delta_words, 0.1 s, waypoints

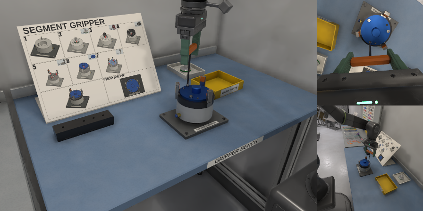R 94 257 720, 0 100 0, -43 0 -90, 79. Base. Camera 459, 1 51 86, 100 -1 0

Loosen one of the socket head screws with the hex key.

R right 1 down 4 near 1 close 10 B500500500
